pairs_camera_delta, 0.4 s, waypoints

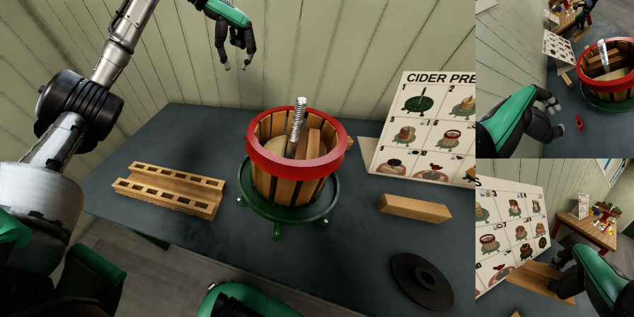R 576 66 293, 18 38 91, 97 -20 -11, 19, tips 15 28 124, 23 62 126, 6 62 125, -10 42 56, -22 42 51. L -1 -250 428, 9 67 74, -100 8 4, 26, tips 14 -22 124, 24 -62 125, 7 -62 125, -10 -42 56, -21 -41 51. Base. Camera 468, -9 -67 -74

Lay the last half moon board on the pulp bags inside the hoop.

R: position x=-66 y=-58 z=-19 rotation rx=-1.9 ry=-18.1 rz=-19.8 grip=-15 thumb thumb_x=+2 thumb_y=+22 thumb_z=-7 index index_x=-2 index_y=-12 index_z=-4 middle middle_x=+0 middle_y=-9 middle_z=-4 ring ring_x=+0 ring_y=+0 ring_z=+0 little little_x=+1 little_y=+0 little_z=+0 | L: position x=+0 y=+0 z=+0 grip=+1 thumb thumb_x=+0 thumb_y=+0 thumb_z=+0 index index_x=+0 index_y=-1 index_z=+0 middle middle_x=+0 middle_y=+0 middle_z=+0 ring ring_x=+0 ring_y=+0 ring_z=+0 little little_x=+0 little_y=+0 little_z=+0 | base forward=+0 left=+0 turn_left=+0.0
